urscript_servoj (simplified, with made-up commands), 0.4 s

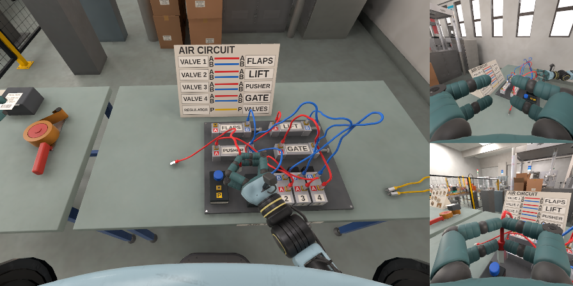R joints -39 18 -23 129 -10 4 99, 381 -57 1075, 88 48 0, 48 -88 0, 0, tips 19 -6 109, 19 7 110, -19 10 106, -19 -11 106. L joints -12 50 41 88 137 -89 18, 415 425 1253, 49 -87 0, -87 -49 1, 26, tips 19 21 109, 19 -21 109, -19 -21 109, -19 21 109. Torso joints 854. Base. Head 0 57. Camera 121 2 1541, 54 0 -84, 0 -100 0
right: servoj([-0.6892, 0.3069, -0.3931, 2.2539, -0.1797, 0.0665, 1.7276])
right: rq_move(255)
right: set_thumb([0.019, -0.006, 0.109])
right: set_index([0.019, 0.007, 0.110])
right: set_middle([-0.019, 0.010, 0.106])
right: set_ring([-0.019, -0.011, 0.106])
left: servoj([-0.2072, 0.8695, 0.7128, 1.5286, 2.3933, -1.5584, 0.3176])
left: rq_move(196)
left: set_thumb([0.019, 0.021, 0.109])
left: set_index([0.019, -0.021, 0.109])
left: set_middle([-0.019, -0.021, 0.109])
left: set_ring([-0.019, 0.021, 0.109])
set_torso([0.854])
set_base([0.000, 0.000, 0.0000])
set_head([0.0000, 0.9966])

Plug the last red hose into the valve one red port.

right: servoj([-0.8672, 0.0259, -0.1663, 2.0715, -0.2027, 0.3565, 1.6499])
right: set_thumb([0.019, 0.002, 0.102])
right: set_index([0.019, -0.007, 0.097])
right: set_middle([-0.019, 0.002, 0.100])
right: set_ring([-0.019, -0.003, 0.099])
left: servoj([-0.2081, 0.8698, 0.7146, 1.5327, 2.3928, -1.5559, 0.3208])
left: rq_move(195)
left: set_thumb([0.019, 0.020, 0.109])
left: set_index([0.019, -0.022, 0.109])
left: set_middle([-0.019, -0.022, 0.109])
left: set_ring([-0.019, 0.022, 0.109])
set_base([0.000, 0.000, -0.0001])
set_head([-0.0022, 0.9956])
